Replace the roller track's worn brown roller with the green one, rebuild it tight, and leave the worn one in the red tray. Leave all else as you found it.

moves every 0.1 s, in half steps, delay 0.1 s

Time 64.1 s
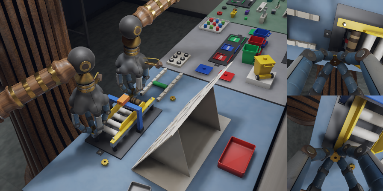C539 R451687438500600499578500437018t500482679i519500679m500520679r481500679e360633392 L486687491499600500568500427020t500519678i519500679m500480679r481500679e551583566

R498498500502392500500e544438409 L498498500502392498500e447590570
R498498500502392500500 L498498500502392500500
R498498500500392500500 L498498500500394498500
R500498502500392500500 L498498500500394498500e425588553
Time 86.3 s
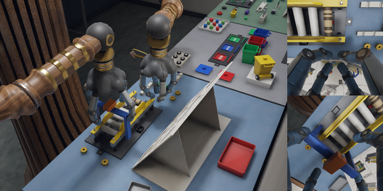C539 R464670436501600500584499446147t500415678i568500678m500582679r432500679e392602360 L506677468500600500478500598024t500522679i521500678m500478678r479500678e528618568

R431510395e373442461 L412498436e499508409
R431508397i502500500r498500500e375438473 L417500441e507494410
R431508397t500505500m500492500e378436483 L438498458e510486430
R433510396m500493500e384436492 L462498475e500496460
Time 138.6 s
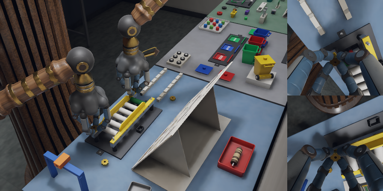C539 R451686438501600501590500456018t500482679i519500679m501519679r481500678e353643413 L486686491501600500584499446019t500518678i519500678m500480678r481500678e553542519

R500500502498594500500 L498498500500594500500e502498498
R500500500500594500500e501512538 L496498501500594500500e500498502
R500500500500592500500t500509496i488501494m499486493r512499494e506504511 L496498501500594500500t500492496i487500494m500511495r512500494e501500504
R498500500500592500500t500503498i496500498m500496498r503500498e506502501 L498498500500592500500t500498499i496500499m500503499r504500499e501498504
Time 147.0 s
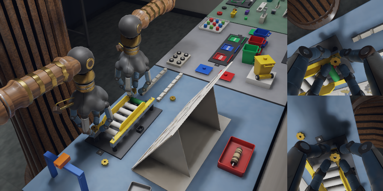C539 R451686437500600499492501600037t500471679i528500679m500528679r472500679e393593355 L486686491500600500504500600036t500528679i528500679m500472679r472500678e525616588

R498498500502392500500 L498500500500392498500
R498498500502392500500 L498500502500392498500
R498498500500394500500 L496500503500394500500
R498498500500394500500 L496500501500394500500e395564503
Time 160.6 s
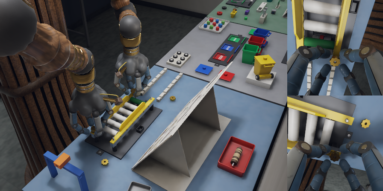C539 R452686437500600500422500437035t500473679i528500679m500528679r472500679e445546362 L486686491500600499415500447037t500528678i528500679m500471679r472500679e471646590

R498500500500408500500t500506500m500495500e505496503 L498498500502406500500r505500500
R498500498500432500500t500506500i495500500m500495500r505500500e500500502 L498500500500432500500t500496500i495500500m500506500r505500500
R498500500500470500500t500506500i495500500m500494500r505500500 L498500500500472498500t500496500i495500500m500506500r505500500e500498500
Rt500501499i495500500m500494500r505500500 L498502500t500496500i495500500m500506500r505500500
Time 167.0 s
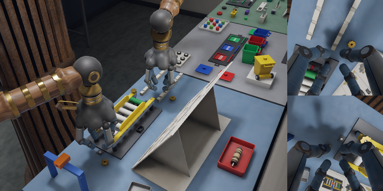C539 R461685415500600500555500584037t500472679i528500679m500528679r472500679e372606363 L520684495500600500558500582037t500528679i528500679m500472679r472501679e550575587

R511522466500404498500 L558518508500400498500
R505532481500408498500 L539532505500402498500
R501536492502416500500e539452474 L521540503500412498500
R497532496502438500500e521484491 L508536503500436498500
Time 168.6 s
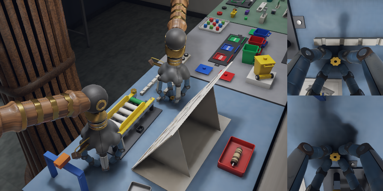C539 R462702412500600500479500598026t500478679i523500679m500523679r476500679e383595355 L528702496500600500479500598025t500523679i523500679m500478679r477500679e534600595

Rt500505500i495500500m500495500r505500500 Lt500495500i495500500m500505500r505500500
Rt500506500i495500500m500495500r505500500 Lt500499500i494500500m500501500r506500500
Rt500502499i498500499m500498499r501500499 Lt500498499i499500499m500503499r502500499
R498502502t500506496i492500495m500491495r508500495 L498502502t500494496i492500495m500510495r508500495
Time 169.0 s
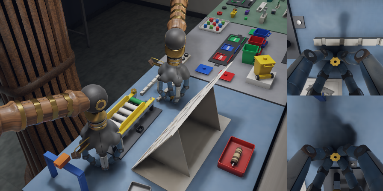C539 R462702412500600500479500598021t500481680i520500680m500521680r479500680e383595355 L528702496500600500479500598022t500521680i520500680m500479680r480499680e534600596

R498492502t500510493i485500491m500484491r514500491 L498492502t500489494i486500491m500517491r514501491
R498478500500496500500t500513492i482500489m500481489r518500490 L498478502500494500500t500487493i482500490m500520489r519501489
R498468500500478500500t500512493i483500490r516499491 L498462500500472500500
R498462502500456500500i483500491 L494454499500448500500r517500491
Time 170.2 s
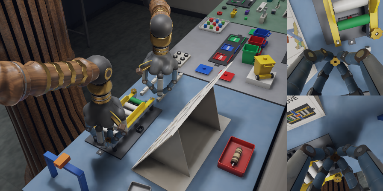C539 R467682422500600499400500503018t500482678i519500678m500520679r481500678e415561349 L510683484500600500401500486018t500519679i519500678m500481679r481500679e505633586

R514494528502446500500e559472516 L458490474500430500500e443546456
R506502515500466500500e534486511 L478500487500456500500e489514477
R503504506500482500500 L491506495500480498500e509498493
L496502501500494498500e508496497
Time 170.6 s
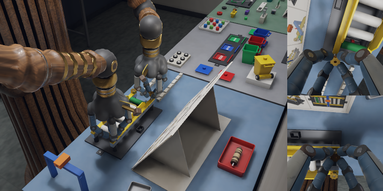C539 R470682426500600500404500473018t500482678i519500678m500520679r481500678e424556351 L504682480500600500413500450018t500519679i519500678m500481679r481500679e499638581

R498500500 Le504498497
hold
L498500500
R498498502500492500500 L498500500500490500500e508496497
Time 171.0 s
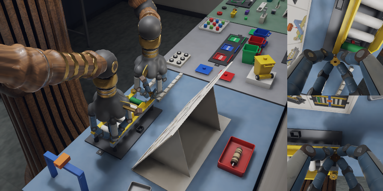C539 R470683426500600500404500473018t500482678i519500678m500520679r481500678e423557351 L504682480501600500413500450018t500519679i519500678m500481679r481500679e499638581

R498500502500478500500 L498500502500472502500e522488499
R498500500500462500500 L500500502500452502500e518490499
R500500502500446500500 L500502502500432500500e479512493
R500500502500438500500 L498502500500424500500i484500491m499519489
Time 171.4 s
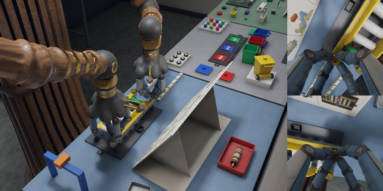C539 R470683426500600500419500442018t500482678i519500678m500520679r481500678e428551353 L504683480500600500443500418018t500519679i519500678m500481679r481500679e499638581

R496504503500446500500 L498502502500430500500
R498506500500462500500 L498504502500446500500
R498512500500482500500 L498512502500472498500
R498514500 L498516500500492498500e479510495
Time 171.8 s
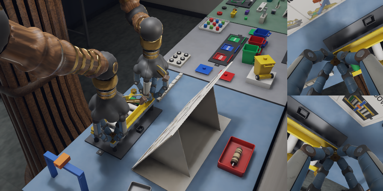C539 R470685426500600500435500424018t500481678i519500678m500519678r481500678e434547355 L504685480500600500472500404018t500519679i519500678m500481679r481500679e488644579

R498508502 L498510500
R498500502500500500500
hold
hold
R498498500500546500500 L498500500500546500500
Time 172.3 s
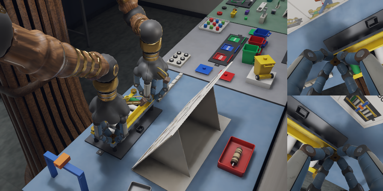C539 R470686426500600500435500424018t500481678i519500678m500519678r481500678e434548355 L504686480500600500472500404018t500519679i519500678m500481679r481500679e486645579

R498500500500594500500 L498500500500594500500
R498500500500608500500i483501491m498482490r515499492 L496500501500608500500
R498498500500608500500 L496500501500608500500e603436514
R498498502500608500500 L498500500498608502500
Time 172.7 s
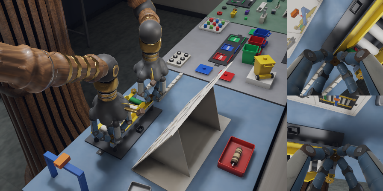C539 R470686426500600500400500491018t500481678i519500678m500519678r481500678e420563351 L504686480501600501413501450018t500519678i519499678m499481679r481500679e507633582

R498500502500608500500 L498500500498608502500
R498500502500608500500e432584504 L498500502498608502500e592424495
R498498502500608500500 L498500502500608502500i484502492m501520489r518499490
R498498502498608500500 L498500500500608502500
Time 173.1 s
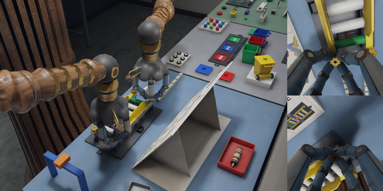C539 R470686426500600501420499560018t500481678i519500678m500519678r481500678e405581352 L504686480500600500402500522018t500519678i519499678m499481679r481500679e527616581

R498500502498608500500 L498500500498608502500e572418478
R498498502498608498500 L498500502498606502500
R498498502498608498500 L498500502500606500500
R498500502500608500500 L498500500500608500500e557416460
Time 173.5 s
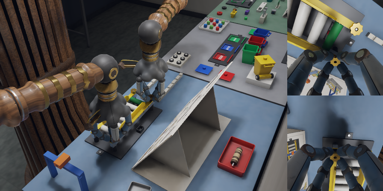C539 R470686426500600500491500600018t500481678i519500678m500519678r481500678e392598358 L504686480500600500450500587018t500519679i518500678m500481679r481500679e542599575

R498500502500608500500e447588554 L498500500500608502500
R498498502498608500500 L498500502500608502500
R498498502498608500500 L498500502500608502500
R498500502500608500500 L498500500500608500500e533422449
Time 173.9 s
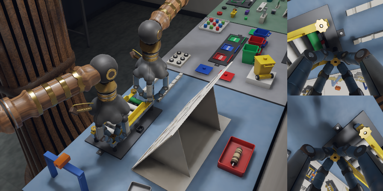C539 R470686426500600500568500573018t500481678i519500678m500519678r481500678e381617371 L504686480500600500531500595018t500519679i518500678m500482679r480500679e552580565

R498500500500608500500 L498500500500608500500
R498498500498606500500 L498500500500608500500
R498498500498606500500 L500500500500608502500e518422439
R498500500498608500500 L500500500500608502500
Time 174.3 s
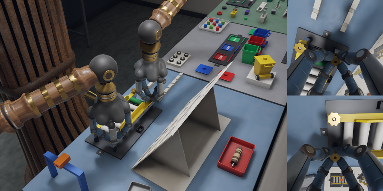C539 R470686426500600501600500499018t500481678i519500678m500519678r481500678e373633390 L504686480500600500592500540018t500520679i519501679m500482679r481500679e557563552

R498500500498608500500e489564607 L498500500500608500500
R498498500498608502500 L498500500500608500500
R498498500498608502500 L498500500500608500500e496430428
R498500500498608500500 L498500500500608500500
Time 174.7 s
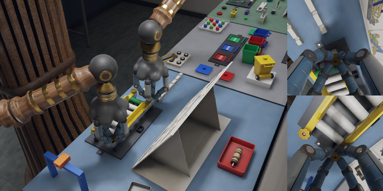C539 R470686426500600501566501425018t500481678i519500678m500519678r481500678e371646413 L504686480500600500591500459018t500520679i519501679m500482679r481500678e558547537

R498500500498606500500t500509496i487501493m499486493r512499494 L498500500500606500500t500490495i488500493m500514492r513499493
R498498500498602500500t500503499i495501498m500495498r504500498 L498500500500600500500t500497499i496500498m500505498r504500498e479440424
R498498500498594500500t500499500i501500500m500501500r499500500e508510539 L498500500500594500500t500501500i501500500m500499500r499500500
R498500500498532500500i501500500m500502500r499500500 L498500500500532500500t500501500m500499500
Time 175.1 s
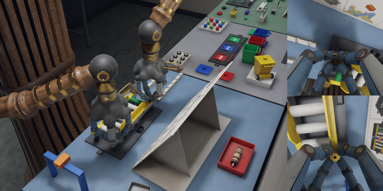C539 R470686426500600500483500401021t500480679i520500679m500520679r480500678e371650427 L504686480500600500526500403020t500520679i520500679m500481679r480500679e554534521

R498500500500448500500t500499499i502500499r498500499 L498500498500448502500t500502500i501500500m500499500r498500500
R498500502500402500500t500498499i502501499m500503499 L498500500500402502500t500503500i502501500m500499500r498500500
R498500502500388500500t500495499i506500500m500506500r494501500 L498500502500390500500t500506500i505500499m499494499r494500500
R498498502500388500500t500493499i507500500m500506500r493500500 L498500502500388500500t500506500i508499499m498492499r494500500
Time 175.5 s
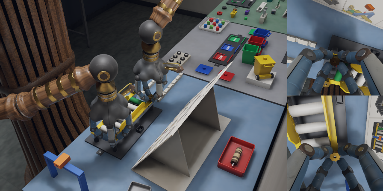C539 R470686426500600500529500404025t500477679i523500678m500522678r478500678e371646413 L504686480499600500567500426026t500523679i523501679m501478680r478500679e557544533

R498498500502388500500t500495500m500505501r495500501 L498500500500390500500m499493499
R498498500502390500500 L498500500500392498500i503499500m500497500r497500500e501570563
R498498500502390498500i501500501 L498500502500392498500
R498498502502390500500 L498500502500392500500
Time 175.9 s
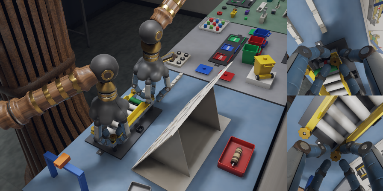C539 R469686426500600499595500469037t500471678i528501678m500528679r472500679e374633390 L504686480500600500599500512037t500528679i529500678m500471679r473500679e558560549

R498500502502390500500 L498500500500392500500e486574559
R500498502502392500500 L498500500500394498500
R498498502502392500500 L498500500500394498500
R498498502502392500500 L498500502500392500500e471578553
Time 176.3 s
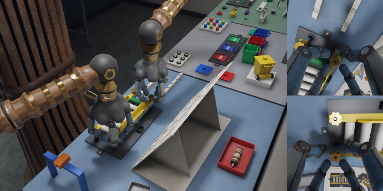C539 R470686426500600499591500541037t500471678i529500679m500528679r472500679e382616371 L504686480500600500566500575036t500528679i529500678m501472678r472500679e554577563

R500498500502392500500 L500500502500392500500m497498501
R498498500502392502500 L498500500502392498500
R498498500502392500500 L498500500502392498500
R498500502502392500500 L498500502500392498500e451578537
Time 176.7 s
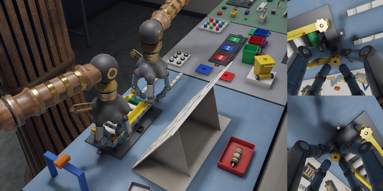C539 R469686426500600500521500598036t500471678i529500679m500527679r472500679e393598358 L504686480500600500478500598037t500528679i529500678m500472679r472500679e545595573

R498498502500392500500 L498500502500392498500
R498498502500392500500 L498500500500392500500
R498498500502392500500 L498500500500392500500
R500498500502392500500 L498500502500394498500e430576518
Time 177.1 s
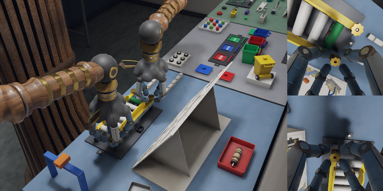C539 R470686426500600500450500586037t500471678i529500679m500528679r472500679e407579352 L504686480499600500418499558037t500528679i527502678m500472679r472500679e530613581

R498498500500392500500 L498502500502394498500i501499501
R498498500500394500500 L498500500502392498500
R498498500500394502500 L498498500502392498500e411572498
R498498502500392502500r498501501 L496500503502392498500
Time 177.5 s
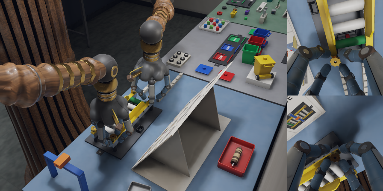C539 R469686426500600500402500521037t500471678i529500679m500528679r473500678e422562351 L504686480499600500402499478037t500528679i528500679m500472679r472500679e511630583

R498498502500392500500i498500499m500499500r500500501 L496500503500392498500t500498500i499500500m500501500r501500500
R498498500502392500500t500504500i494500499m500495500r504500500 L498500500500392498500t500494500i495500500m500505500r504500500e404558479
R498498500502394500500r505500500 L498500500502394498500
R500498500500426500500t500504500i495500500m500495500r506500500e544458522 L498500500502426498500t500494500i495500500m500505500r505500500
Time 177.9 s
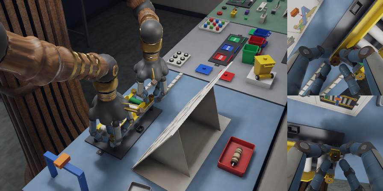C539 R469686426500600500419500441033t500473679i526500679m500526679r474500679e436546356 L504686480499600499451499413031t500525679i526500679m500474679r474500679e489643580

R500498500500470500500t500504500i496500500m500494500r505500500 L498498500502472498500t500494500i494500500m500505500r505500500
Rt500504501i496500501m500495500r506500500 Lt500494500i495500500m500505500r505500500
Rt500504500i495500500m500494499r506500499 Lt500499499i494500500m500506500r505500500
Rt500505500i494500500m500499499r501500499 Lt500498499i498500499m500502499r501500500
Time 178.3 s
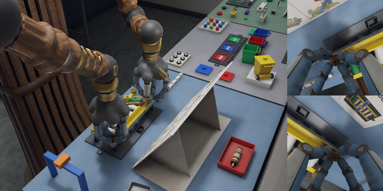C539 R470686426500600500435500424022t500478679i521500680m500520680r479500680e438544357 L504686480500600500472500404022t500520680i521500680m500479680r479500679e486645578

Rt500503498i495500497m500494497r506500497 Lt500492496i492500495m500509495r507500496
R498500502500514500500t500507496i489500494m500488494r513500494 L498502500500514500500t500487494i485500491m500515491r513500492
R498500502500556500500t500508495i487499492m500485492r516500492 L498500500500554500500t500487493i484500491m500516491r515500491
R498500502500592500500t500509495i486500492m500484492 L498500502498592500500t500487493i483501491m500517490r515500491e588452522
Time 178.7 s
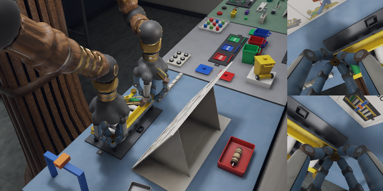C539 R469686426500600500422500438020t500480678i520500679m501519679r481501679e435547356 L504686480500600500455500411019t500518679i519499678m499480679r480500678e491643579

R498500502500606500500t500509495i484501491m499483491r516499491 L498500502498606500500t500487493m501519490r516500491
R498498502500608500500t500511494i482502490m498482490r518499490 L498498502500608500500i483502491r516499491
R498498500500608500500 L498498502500610502500m502518490e602428506
R500498500498608500500 L500498502498610502500
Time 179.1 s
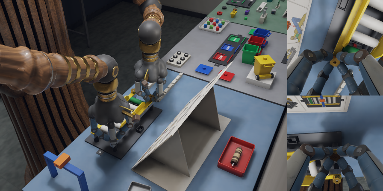C539 R469686426500600501400500505019t500480678i519499679m501519679r481501679e419563351 L504686480501600501407501463018t500518679i519499678m499480679r480500678e513629582

R498498500498608500500r518498490 L500498502498608502500
R498498500498608498500 L500498502500608502500e587420486
R498498500500608500500 L500498500500608500500
R498498500500608500500 L500498500498608500500
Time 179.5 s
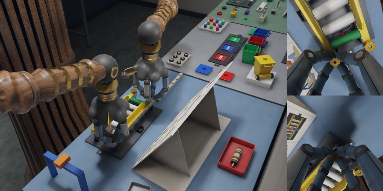C539 R470686426500600500437500578019t500480678i519500679m501519679r481500679e405581352 L504686480500600501410500544018t500518679i519499678m499480679r480500678e532611580

R498498500498608500500 L500498500498608502500e569414472
R498498500498608500500 L500498500500610502500i484503491m503518490r516498491
R498498500498608500500 L500498500500610500500
R498498500500608500500 L500498500500608500500
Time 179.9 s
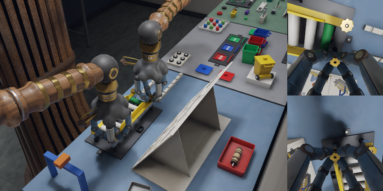C539 R470686426500600500516500599019t500480678i519500679m501519679r481500679e392599358 L504686480500600500473500596018t500518679i519500678m499480679r480501678e546593572

R498498500500608500500 L498498500500608502500e546416451
R498498500498608500500i482503490m497482490 L498498500500608502500
R498498500498608500500e457584569 L498498498498608500500
R496498501498606500500 L498498500498608500500
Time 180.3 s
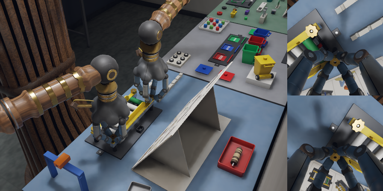C539 R470686426500600501584500554019t500480678i519500679m500519679r481500679e381618371 L504686480500600500553499585018t500518679i519500678m499480679r481500678e554575561

R496498501498606500500 L498498500500610502500e522420438
R498498502498608500500 L498498498500608502500
R498498500498608500500 L496498501500608500500e511424434
R498498500498608500500 L496498501500608500500
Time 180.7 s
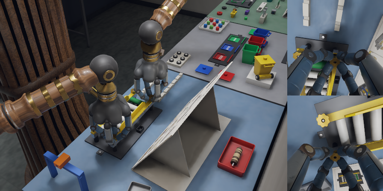C539 R470686426500600501597500474019t500480678i519501679m500519679r481500679e373634390 L504686480500600500599500517018t500518679i519500679m500480679r481500678e558558547

R498498502498608500500 L496498501500608500500
R496498503498608500500 L496498501500608502500e494430428
R498498500500608500500e498546603 L496498501500608502500
R498500500500608500500t500507497i488501494m499488494r512499494 L496498501500608500500t500491495i489501494m501512494r510498495
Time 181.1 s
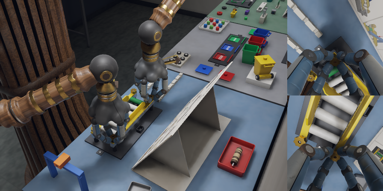C539 R470686426500600501535501406019t500480678i519500679m500519679r481500679e370645413 L504687480500600500571500430018t500518679i519500679m500480679r481500678e557543531

R496498503498606500500t500502499i497500499m500497499r503500499 L496498501500608500500t500498499i497500499m500503499r502500499e476436419
R498498502498578500500t500499500i501500500m500501500r499500500 L498498500500580500500t500501500i501500500m500499500r499500500
R498500502498496500500i501501500m499501500r498500500 L498498500500496500500t500501500i501500500m500499500r498500500
R498500502498422500500t500498499i502501499m499502499r498500499e503486451 L498500502500422502500t500502499i501501499m500499499
